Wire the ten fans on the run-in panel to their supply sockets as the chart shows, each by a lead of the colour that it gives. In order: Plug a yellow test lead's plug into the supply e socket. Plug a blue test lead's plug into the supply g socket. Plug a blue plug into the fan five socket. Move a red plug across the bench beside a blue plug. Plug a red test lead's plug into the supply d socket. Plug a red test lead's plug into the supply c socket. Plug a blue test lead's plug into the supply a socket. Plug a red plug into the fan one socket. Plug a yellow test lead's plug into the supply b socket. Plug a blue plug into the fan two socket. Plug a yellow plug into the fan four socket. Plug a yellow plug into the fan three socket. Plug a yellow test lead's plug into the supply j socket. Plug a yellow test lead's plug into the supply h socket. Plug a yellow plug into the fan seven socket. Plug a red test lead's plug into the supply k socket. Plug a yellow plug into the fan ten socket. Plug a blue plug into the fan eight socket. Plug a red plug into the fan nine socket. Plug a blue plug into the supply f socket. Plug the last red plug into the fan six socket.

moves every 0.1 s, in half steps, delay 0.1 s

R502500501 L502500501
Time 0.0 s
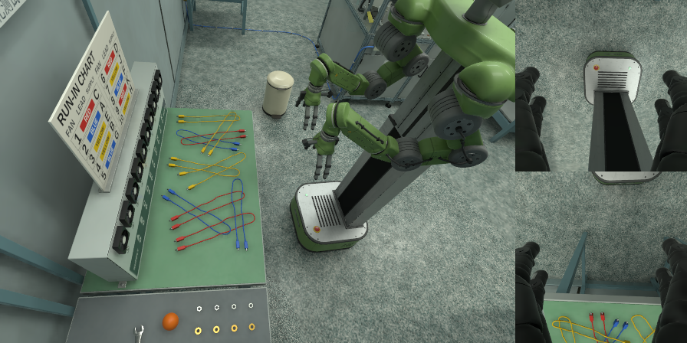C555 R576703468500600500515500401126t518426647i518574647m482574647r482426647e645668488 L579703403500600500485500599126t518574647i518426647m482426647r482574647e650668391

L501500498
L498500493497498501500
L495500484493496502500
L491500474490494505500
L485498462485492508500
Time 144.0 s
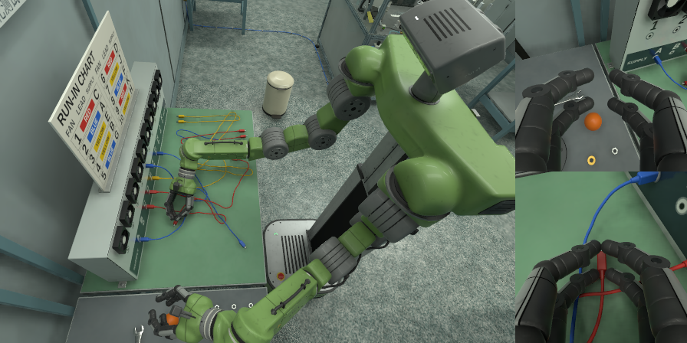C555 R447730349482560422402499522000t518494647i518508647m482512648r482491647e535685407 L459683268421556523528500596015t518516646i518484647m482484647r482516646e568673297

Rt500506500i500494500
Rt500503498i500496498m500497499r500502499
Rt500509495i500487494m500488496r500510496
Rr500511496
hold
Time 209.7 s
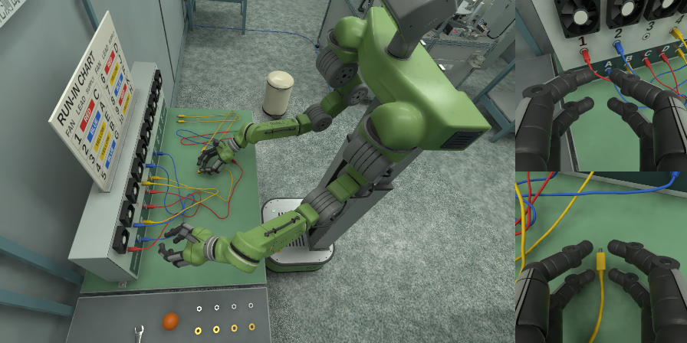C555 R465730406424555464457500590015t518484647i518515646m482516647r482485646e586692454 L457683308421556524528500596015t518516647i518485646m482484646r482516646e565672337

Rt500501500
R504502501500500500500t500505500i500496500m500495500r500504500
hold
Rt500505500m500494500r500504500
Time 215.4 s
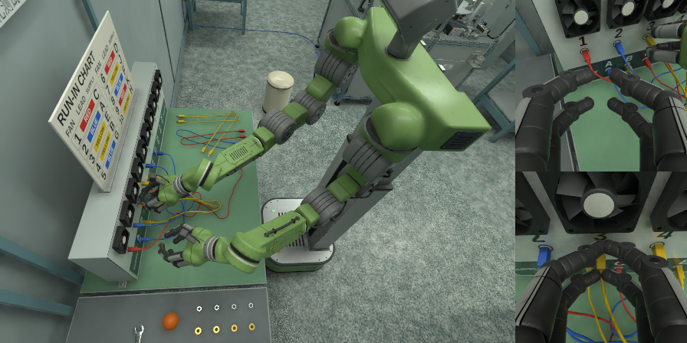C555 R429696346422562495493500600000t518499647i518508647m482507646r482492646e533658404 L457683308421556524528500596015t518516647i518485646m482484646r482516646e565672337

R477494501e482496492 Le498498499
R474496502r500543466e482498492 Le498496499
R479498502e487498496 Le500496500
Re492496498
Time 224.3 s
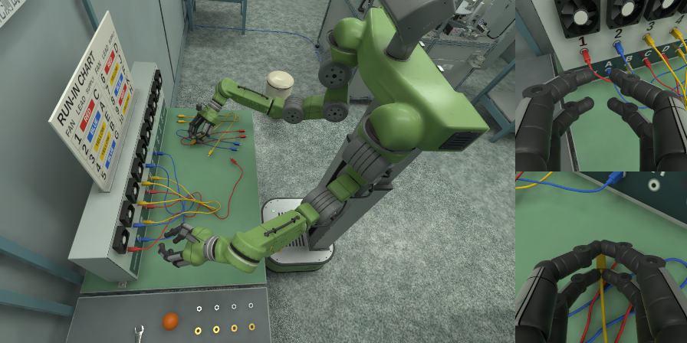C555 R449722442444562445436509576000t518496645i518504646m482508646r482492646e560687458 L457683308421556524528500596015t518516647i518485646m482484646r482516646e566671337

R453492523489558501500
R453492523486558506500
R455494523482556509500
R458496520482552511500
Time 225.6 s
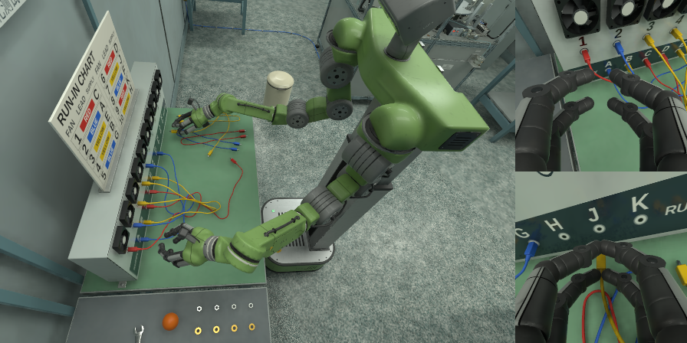C555 R432720451415548481493526596000t518496645i518504646m482508646r482492646e563689455 L457683308421556524528500596015t518516647i518485646m482484646r482516646e566671337

R472498497
R465498497501500498500
R468498496501500496500
R478496497
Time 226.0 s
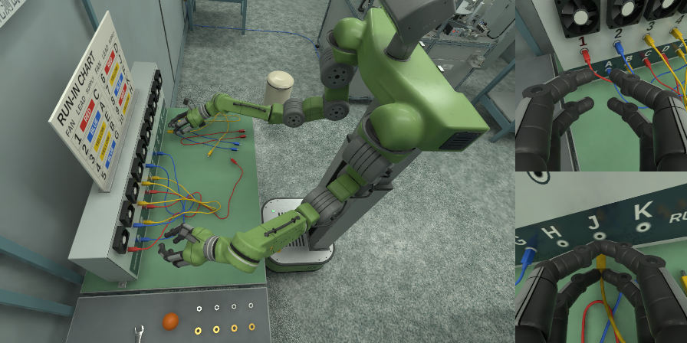C555 R426720450415550481493526596000t518496645i518504646m482508646r482492646e556687455 L457683308421556524528500596015t518516647i518485646m482484646r482516646e566671337

R487496500
R491498501
R489496501
R487498500
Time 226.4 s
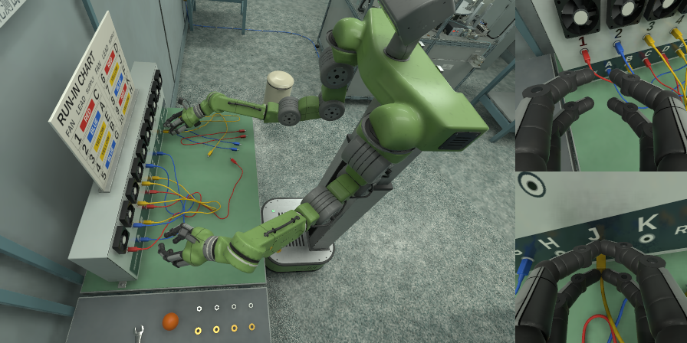C555 R423720450416551481494525596000t518496645i518504646m482507646r482492646e553687455 L457683308421556524528500596015t518516647i518485646m482484646r482516646e566671337

R481498500
R477498501
R473498500499502502500
R477500499
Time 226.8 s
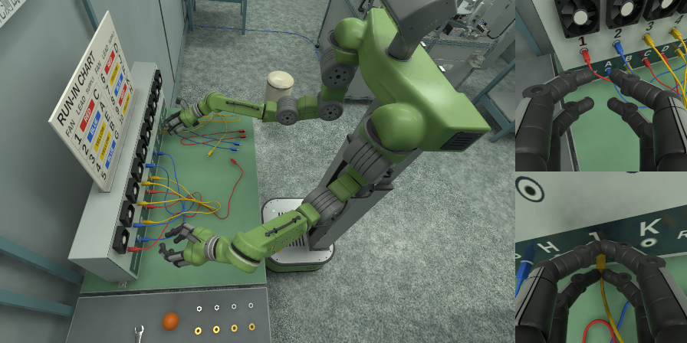C555 R421720449416551481493525596000t518496645i518504646m482507646r482492646e550686455 L457683308421556524528500596015t518516647i518485646m482484646r482516646e565671337

R483498501r500545464
R491498501
R501498503
R504498501
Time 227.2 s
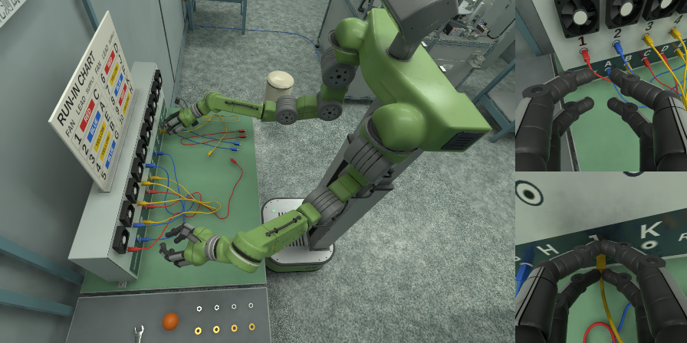C555 R421720449416551481494526596000t518496645i518504646m482508646r482492646e550686455 L457683308421556524528500596015t518516647i518485646m482484646r482516646e565671337

R506500502
hold
hold
R504498501
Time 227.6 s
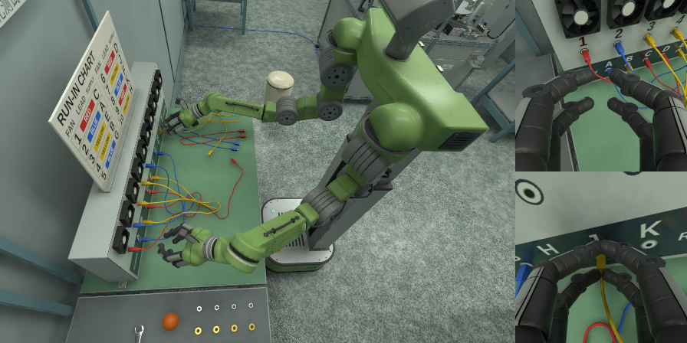C555 R421720449416551481494526596000t518496645i518504646m482508646r482492646e551686455 L456683308421556524528500596015t518516647i518485646m482484646r482516646e565671337

hold
Rt500531478i500456462m500455464
Rt500522486i500466475m500465476r500535476
Rt500504496i500489492m500487492r500513492
Rt500491501i500509500m500506500r500495500
Rt500490501i500511500m500508500r500492500
Rm500509501r500492501
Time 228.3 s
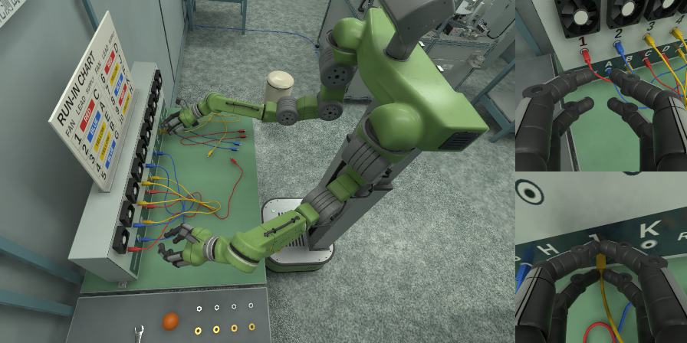C555 R421720449416550481494526596000t518491645i518507645m482510646r482490646e551686455 L457683308421556524528500596015t518516647i518485646m482484646r482516646e566671337

Ri500506501m500506501
Rm500502500r500498500
R506496502m500499500
R526484504502500501500m500499500r500501500
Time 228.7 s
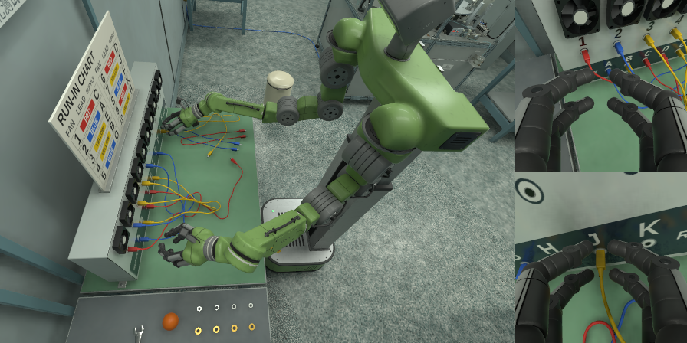C555 R422720450416550481494526596014t518485647i518515646m482517647r482483647e551686455 L457683308421556524528500596015t518516647i518485646m482484646r482516646e566671337

R549466511506500500500
R563440526519500500500
R564418542532500500500
R554420542534500498500
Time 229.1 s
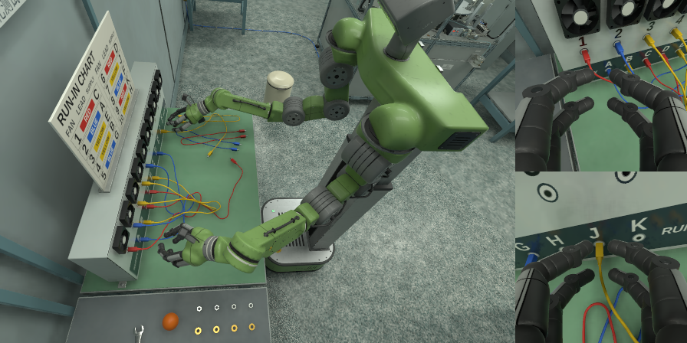C555 R430713452416552485494519598015t518485647i518515646m482516647r482484647e560686455 L456683308421556524528500596015t518516647i518485646m482484646r482516646e566671337

R540438534526500498500
R521466519515500499500
hold
hold
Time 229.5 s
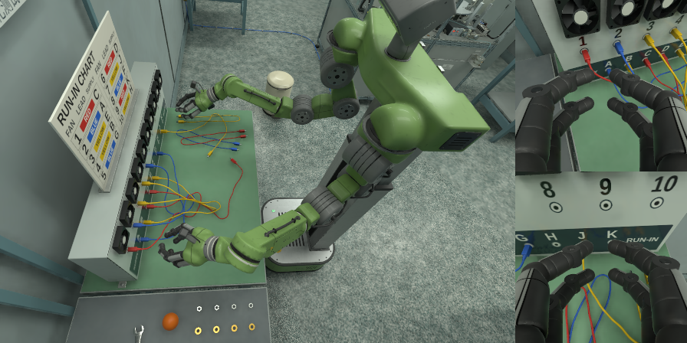C555 R438700459416554495494501600015t518485647i518515646m482516647r482484647e566682455 L457683308421556524528500596015t518516647i518485646m482484646r482516646e565671337

hold
hold
hold
hold
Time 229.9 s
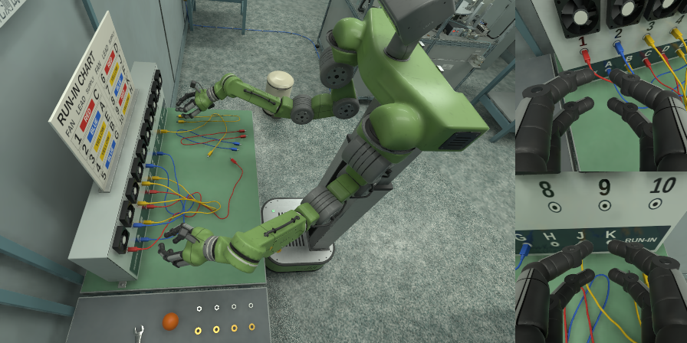C555 R438700459416554495494500600015t518485647i518515646m482516647r482484647e566682455 L457683308421556524528500596015t518516647i518485646m482484646r482516646e566671337

R504500499
hold
hold
hold
R496512532501502503500
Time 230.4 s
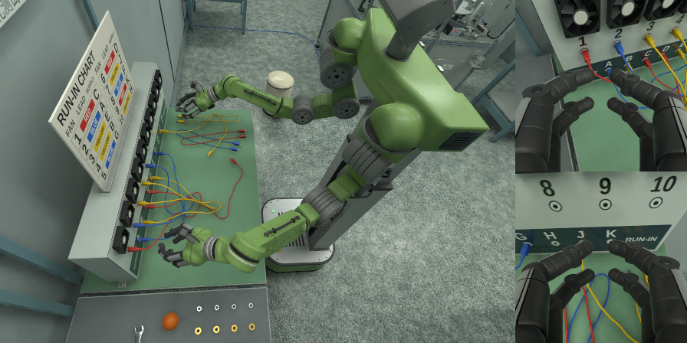C555 R439701459416554495494500600015t518485647i518515646m482516647r482484647e566682455 L457683308421556524528500596015t518516647i518485646m482484646r482516646e566671337

R492532563501506504500
R493566575500508506500
R493590567499508508500
R498592546
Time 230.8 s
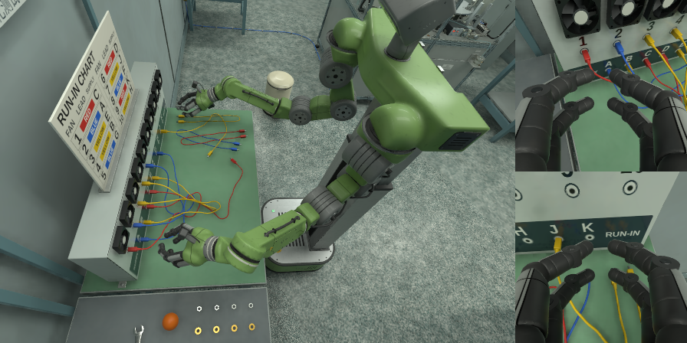C555 R436713473414551499499500600015t518485647i518515646m482516647r482484647e566687457 L457683308421556524528500596015t518516647i518485646m482484646r482516646e566671337

R502576521
R503544505
hold
hold
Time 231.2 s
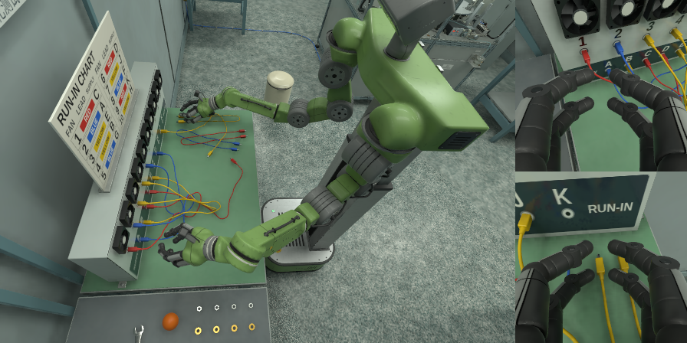C555 R436724476413550500499500600015t518485647i518515646m482516647r482484647e566690457 L457683308421556524528500596015t518516647i518485646m482484646r482516646e566671337

hold
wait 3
R499498502
hold
hold
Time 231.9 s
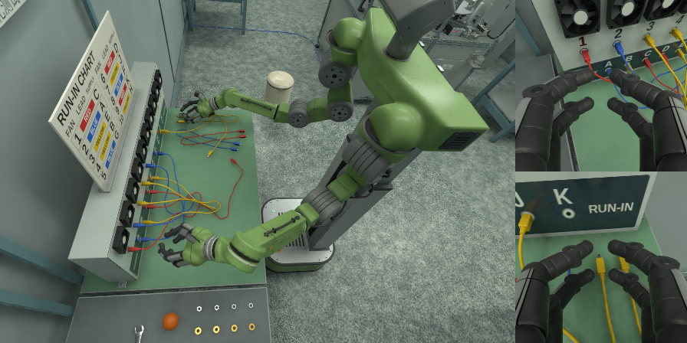C555 R436724475413550500499500600015t518485647i518515646m482516647r482484647e565690457 L457683308421556524528500596015t518516647i518485646m482484646r482516646e566671337

hold
R497512501500494500500
R493528502500486500500
R491534503500482500500
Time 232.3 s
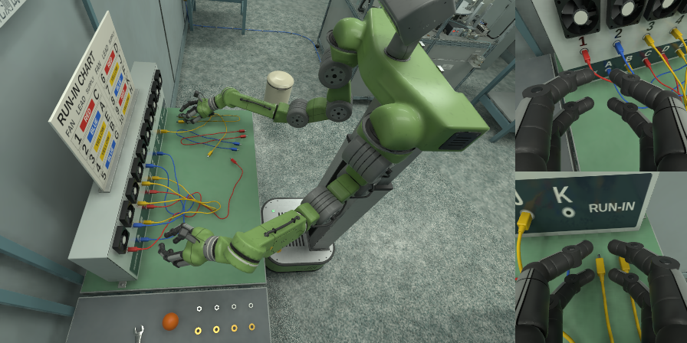C555 R435725476413550497497500600015t518485647i518515646m482516647r482484647e565690457 L457683308421556524528500596015t518516647i518485646m482484646r482516646e566671337

R492530504500484500500
R496518501500490500500
hold
hold
